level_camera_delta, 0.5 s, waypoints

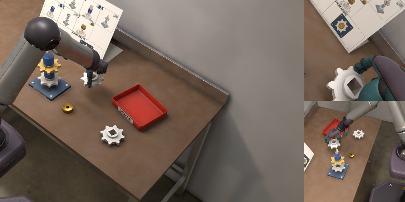R -74 1221 1240, 0 100 0, 21 0 98, 75, tips 15 2 125, 23 91 126, 6 94 126, -10 43 56, -22 42 51. Camera 1320, 11 73 68, 99 -15 0

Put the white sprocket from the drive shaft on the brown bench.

R499554498500500500485t501522499i501491500m498487499r500500500l501499501
